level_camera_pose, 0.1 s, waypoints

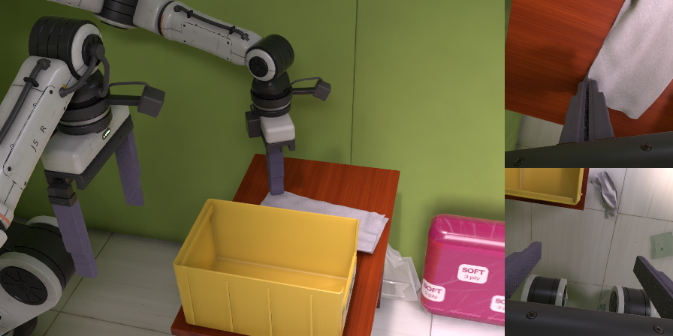R -213 554 634, 0 100 0, -28 0 -96, 128. L 1 734 941, 0 100 0, 18 0 -98, 2. Camera 1107, -3 59 81, 100 6 0
R447638408500600500472500404128 L500684485500600500518500402002

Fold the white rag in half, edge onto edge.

R447639408 L500684486500600500519500402016
